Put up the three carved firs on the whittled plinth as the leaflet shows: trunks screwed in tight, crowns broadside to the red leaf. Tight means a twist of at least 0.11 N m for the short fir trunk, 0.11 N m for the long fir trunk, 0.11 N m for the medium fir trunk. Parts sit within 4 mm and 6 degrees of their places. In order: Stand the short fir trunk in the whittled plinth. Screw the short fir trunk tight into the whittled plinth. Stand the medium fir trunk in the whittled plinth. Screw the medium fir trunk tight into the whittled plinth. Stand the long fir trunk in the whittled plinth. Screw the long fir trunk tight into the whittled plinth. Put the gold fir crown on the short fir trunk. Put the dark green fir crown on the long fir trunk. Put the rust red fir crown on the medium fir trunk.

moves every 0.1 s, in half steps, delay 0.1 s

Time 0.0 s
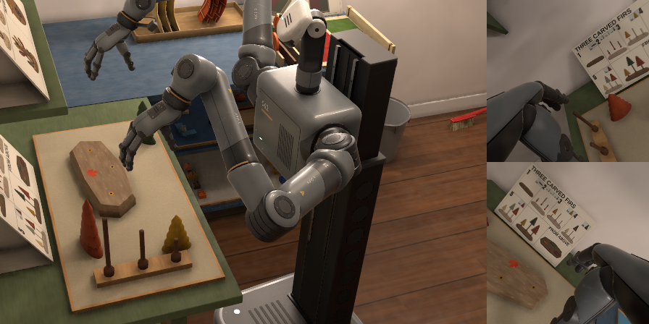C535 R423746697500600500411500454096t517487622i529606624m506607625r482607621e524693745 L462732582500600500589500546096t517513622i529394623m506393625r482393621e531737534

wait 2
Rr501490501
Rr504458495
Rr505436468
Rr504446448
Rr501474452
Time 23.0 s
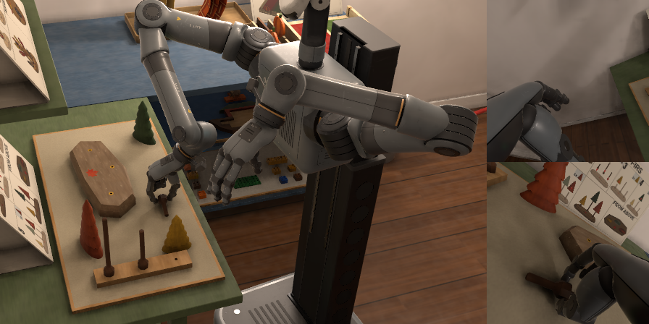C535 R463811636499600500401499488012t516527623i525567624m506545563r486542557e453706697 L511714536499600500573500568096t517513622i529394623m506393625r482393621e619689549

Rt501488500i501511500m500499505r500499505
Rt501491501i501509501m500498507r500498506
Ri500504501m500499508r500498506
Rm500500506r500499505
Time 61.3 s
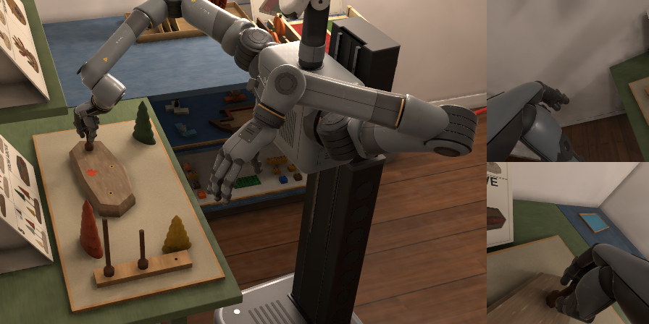C535 R405793684500600501419500559018t517530623i525564624m506564624r487540567e470703736 L511714536499600501573500568096t517513622i529394623m506393625r482393621e619689549

R502500502498408500500
R502500502498412500500
R502500502498418498500
R500498504498446500500
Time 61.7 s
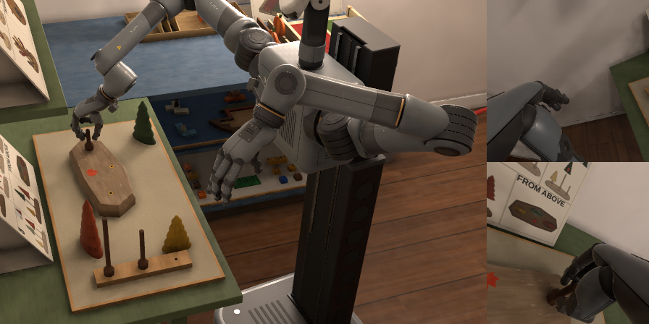C535 R405794684500600502400501494018t517530623i525564624m506564624r487540567e480703746 L511714536499600501573500568096t517513622i529394623m506393625r482393621e619689549

R496498504498478502500
hold
hold
R500500498498502498500m500499500
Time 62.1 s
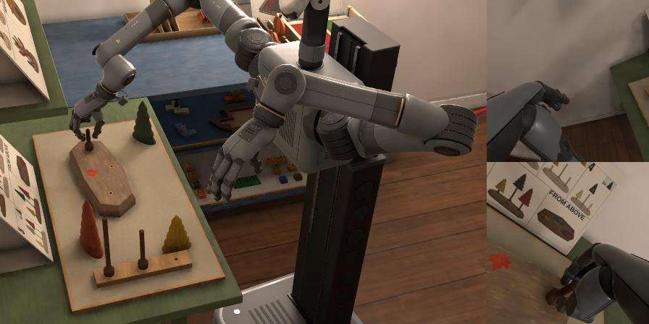C535 R405793684500600501403500476018t517530623i525564624m506564624r487540567e482703747 L511714536499600500573500568096t517513622i529394623m506393625r482393621e619689549

R500500498498504498500t500504500i500496500m500495500
R500500498498504500500
R500498498500504500500t500504500i500495500m500495500
R500498500500506500500t500504500i500495500m500495500
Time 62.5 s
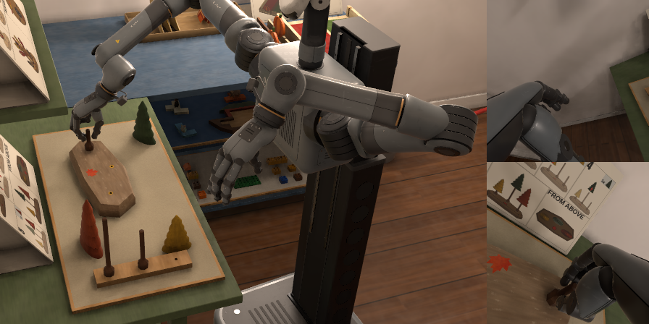C535 R405794684500600500402500478011t517533623i525561625m506560624r487540567e482704747 L511714536499600500573500568096t517513622i529394623m506393625r482393621e619689549

R500498498498510500500t500504500i500495500m500495500
R500500498498520500500t500504500i500495500m500495500
R500500500500530500500t500500499i500499500m500499500
R500500500500544500500t501508497i500496498m500497498r500500499
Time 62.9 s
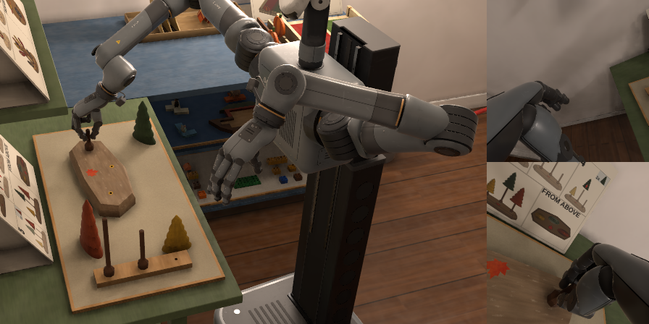C535 R405793683500600499400500490005t517535624i524557625m506556625r487540567e480703746 L511714536499600500573500568096t517513622i529394623m506393625r482393621e619689549

R500502500500560498500t502515494i499493496m500494496r500500497e467494471
R500502500502580498500t502519493i499491496m500492495
R500500500502594498500t503519493i499490496m500491495r500500497
R498500502502600500500m500492496r500500497
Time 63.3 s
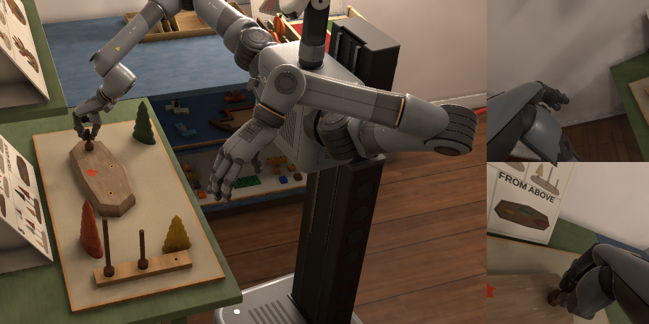C535 R405793683501600499409501540002t516537622i524556624m506555624r487540564e471703737 L511714536499600500573500568096t517513622i529394623m506393625r482393621e619688549

R498500502502602498500r500500497e442508428
R500500502502602498500r500500497
R500500504502602498500r500500497
R500500504502602498500
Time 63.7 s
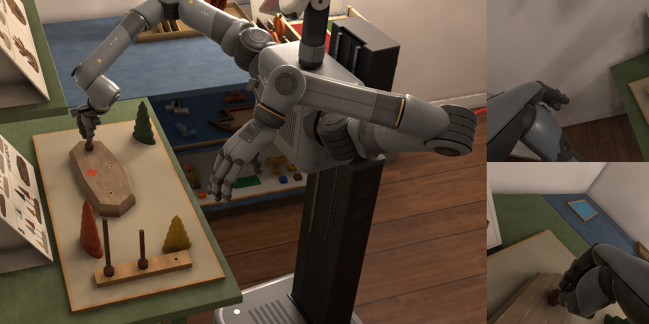C535 R405793683500600499463501593001t516537623i524556624m506554623r487540560e460706723 L511714535499600500573500568096t517513622i529394623m506393625r482393621e619688549

R502500504500600500500r500501498
R502502504500600500500
R502502504500600498500
R502502504500602498500m500494497r500501499
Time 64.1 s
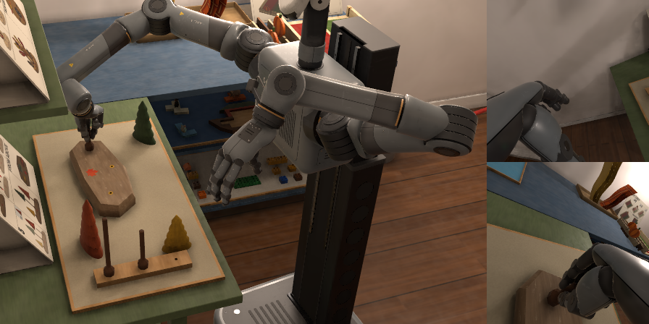C535 R405793683500600500537500593001t516537623i524556624m506553623r487541558e455714713 L511714536499600500573500568096t517513622i529394623m506393625r482393621e619688549

R504502502500602500500
R504502502500600500500
R504502502498600500500r500501499e502528506
R504502502498602500500
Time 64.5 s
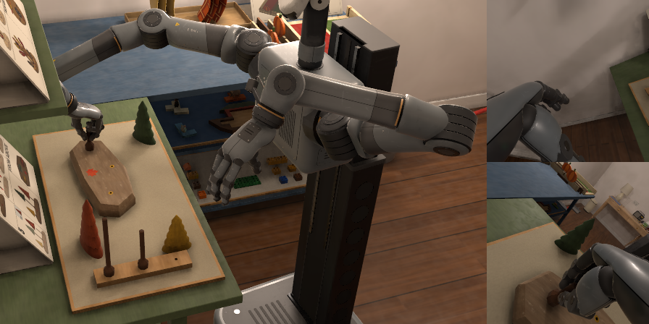C535 R405793683500600500591500540001t516537623i524556624m506553623r487542557e454721712 L511714536499600500573500568096t517513622i529394623m506393625r482393621e619688549

R504502500500602500500
R504502500500600500500
R504502500498600500500
R502502498498600500500
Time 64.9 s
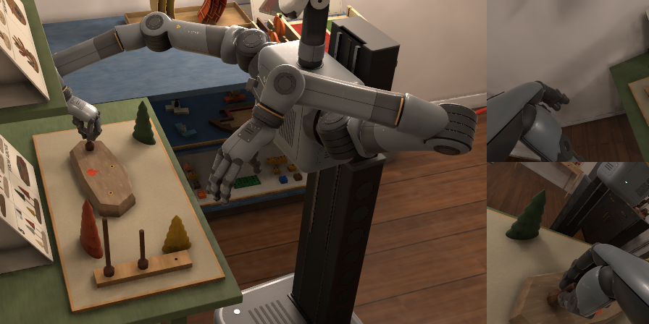C535 R405793684500600501594500465001t516537623i524556624m506553623r486543557e457724722 L511714536499600500573500568096t517513622i529394623m506393625r482393621e619688549

R502500498498602500500e545478578
R502500498498602502500
R502500496498600500500 L502500498500498500500
R500500496498600500500
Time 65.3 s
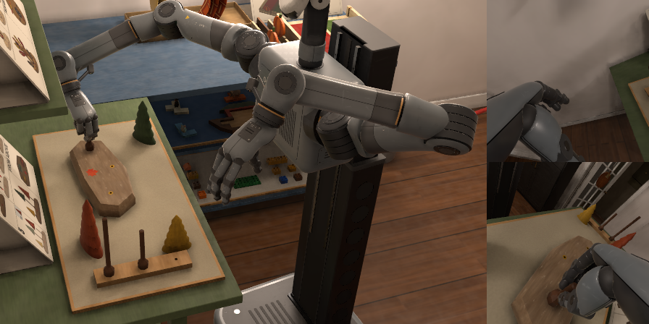C535 R405793684501600500543500410001t516537623i524556624m506553623r486543557e468719738 L511714536499600500573500568096t517513622i529394623m506393625r482393621e619688549

R500500496500602502500t504519493m500496498
R500500496500602502500
R500500496498594502500
R498498496498560502500
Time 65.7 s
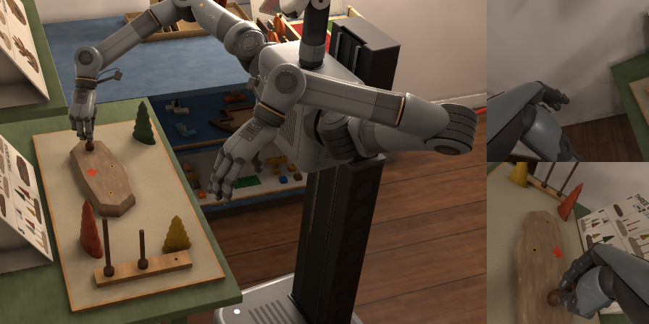C535 R405794684501600500469501405001t517537623i524556624m506553623r486543557e480711748 L512714536499600500572500569096t517513622i529394623m506393625r482393621e619688549

hold
L496500498
hold
Rt503514495i499493498m500497499
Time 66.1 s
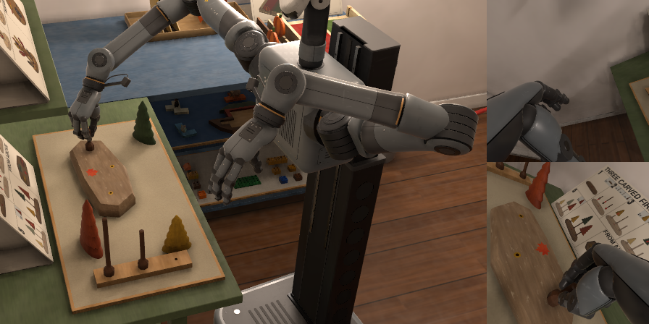C535 R405794684501600500453500412001t517537623i524556624m506553623r486543557e481710749 L511714536499600500572500569096t517513622i529394623m506393625r482393621e619688549

R496498492500488502500t501505498i500497499m500499499
R494498488500468504500t500499500i500501500m500501500
R494500490500436504500t500499500i500502500m500502500
R496500494502406502500t500501499i500503500m500503500
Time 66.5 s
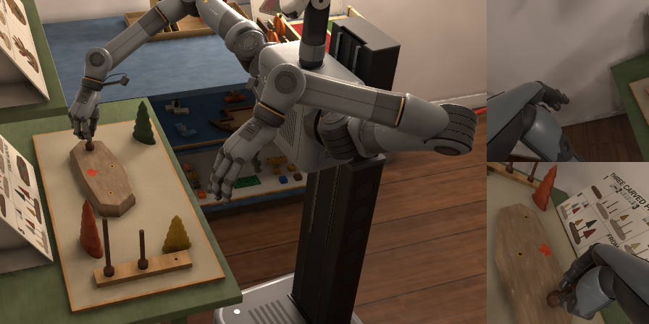C535 R405793683500600500469500405005t517533624i524556624m506553623r486543557e478713747 L511714536499600500572500569096t517513622i529394623m506393625r482393621e619688549

R498500496502394502500t500501499i500503500m500503500e436538446
R498500496500392502500t500499499i500505500m500507500r500499502
R498500496500392502500t500498499i500505500m500507501r500499505
R500500498500390500500t500498500i500504501m500506502r500499505
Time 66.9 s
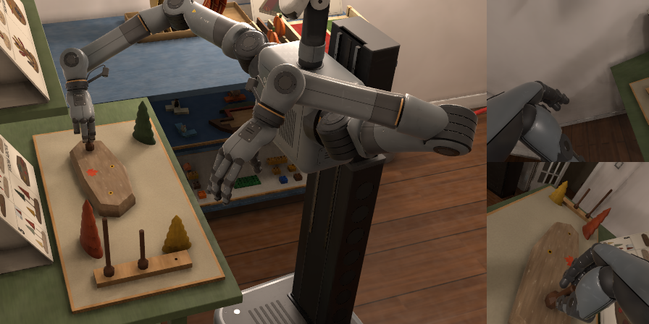C535 R405794682499600500546500411013t517530623i525560624m506558623r487542557e464721734 L511714536499600500572500569096t517513622i529394623m506393625r482393621e619689549

R500498500502390500500m500504501r500499505
R500498502502392502500i500501501m500502501r500499505
R500500502502392502500t500501500i500501500r500499505
R500500504502392500500
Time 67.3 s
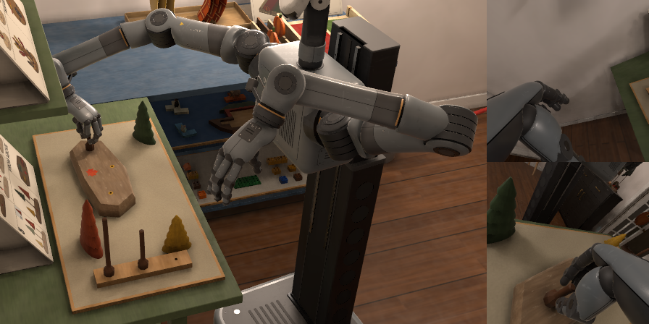C535 R406793682499600499596500472019t517528623i525563625m506563624r487541564e456724718 L511714535499600500572500569096t517513622i529394623m506393625r482393621e619688549

R498498502502392500500t500501500
R498498500502390502500e493466474
R498500500502390502500
R498498502502390500500 L502500500
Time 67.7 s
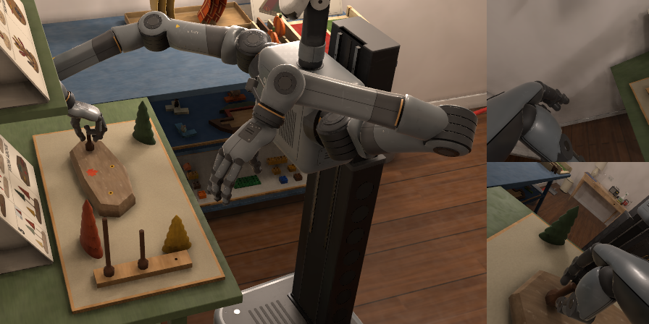C535 R406794683499600500586501551018t517529623i525564625m506564625r487540567e454718712 L511714536500600500572500569096t517513622i529394623m506393625r482393621e618689549

R496498502500392500500
R496500502500392500500
R498498500500392500500
R498498500500392502500e525460543
